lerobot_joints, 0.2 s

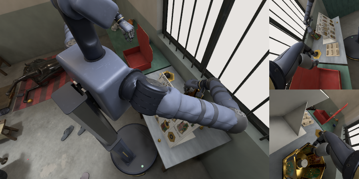R joints 49 53 -77 82 116 -48 -81, 489 -220 927, 3 11 -99, 9 99 12, 0, tips 15 41 124, 16 57 126, 7 45 63, -10 43 56, -22 42 51. L joints 83 71 -81 97 125 -75 -68, 470 296 1187, 0 -7 -100, -1 100 -7, 7, tips 16 -31 125, 16 -62 126, 7 -44 74, -10 -40 66, -21 -39 60. Torso joints 873. Base. Camera -105 -387 1733, 37 48 -79, 67 -73 -14
{"right_j1.pos": 49.3, "right_j2.pos": 52.7, "right_j3.pos": -77.0, "right_j4.pos": 81.7, "right_j5.pos": 115.7, "right_j6.pos": -48.4, "right_j7.pos": -81.1, "right_grip.pos": 0, "right_thumb_x.pos": 15.2, "right_thumb_y.pos": 40.7, "right_thumb_z.pos": 124.3, "right_index_x.pos": 16.2, "right_index_y.pos": 56.5, "right_index_z.pos": 126.3, "right_middle_x.pos": 6.6, "right_middle_y.pos": 44.8, "right_middle_z.pos": 62.6, "right_ring_x.pos": -9.9, "right_ring_y.pos": 43.0, "right_ring_z.pos": 55.7, "right_little_x.pos": -21.8, "right_little_y.pos": 41.5, "right_little_z.pos": 51.2, "left_j1.pos": 83.4, "left_j2.pos": 70.9, "left_j3.pos": -81.4, "left_j4.pos": 96.9, "left_j5.pos": 125.5, "left_j6.pos": -75.1, "left_j7.pos": -68.1, "left_grip.pos": 7, "left_thumb_x.pos": 15.5, "left_thumb_y.pos": -31.0, "left_thumb_z.pos": 124.6, "left_index_x.pos": 15.9, "left_index_y.pos": -61.9, "left_index_z.pos": 125.8, "left_middle_x.pos": 6.7, "left_middle_y.pos": -43.7, "left_middle_z.pos": 74.4, "left_ring_x.pos": -9.7, "left_ring_y.pos": -40.0, "left_ring_z.pos": 66.0, "left_little_x.pos": -21.5, "left_little_y.pos": -39.2, "left_little_z.pos": 59.5, "t1.pos": 873.3, "forward.pos": 0.0, "left.pos": 0.0, "turn_left.pos": 0.0}

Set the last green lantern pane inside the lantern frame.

{"right_j1.pos": 49.4, "right_j2.pos": 52.7, "right_j3.pos": -77.0, "right_j4.pos": 81.8, "right_j5.pos": 115.6, "right_j6.pos": -48.4, "right_j7.pos": -80.9, "right_grip.pos": 0, "right_thumb_x.pos": 15.3, "right_thumb_y.pos": 36.2, "right_thumb_z.pos": 124.3, "right_index_x.pos": 15.2, "right_index_y.pos": 58.9, "right_index_z.pos": 126.3, "right_middle_x.pos": 6.5, "right_middle_y.pos": 44.7, "right_middle_z.pos": 62.5, "right_ring_x.pos": -10.0, "right_ring_y.pos": 43.2, "right_ring_z.pos": 55.3, "right_little_x.pos": -21.2, "right_little_y.pos": 40.7, "right_little_z.pos": 52.0, "left_j1.pos": 83.4, "left_j2.pos": 70.8, "left_j3.pos": -81.4, "left_j4.pos": 96.9, "left_j5.pos": 125.5, "left_j6.pos": -75.1, "left_j7.pos": -68.1, "left_grip.pos": 7, "left_thumb_x.pos": 15.7, "left_thumb_y.pos": -30.1, "left_thumb_z.pos": 124.7, "left_index_x.pos": 16.5, "left_index_y.pos": -62.7, "left_index_z.pos": 125.8, "left_middle_x.pos": 6.6, "left_middle_y.pos": -43.8, "left_middle_z.pos": 73.7, "left_ring_x.pos": -9.8, "left_ring_y.pos": -40.0, "left_ring_z.pos": 65.6, "left_little_x.pos": -20.9, "left_little_y.pos": -39.4, "left_little_z.pos": 58.9, "t1.pos": 873.3, "forward.pos": 0.0, "left.pos": 0.0, "turn_left.pos": 0.0}
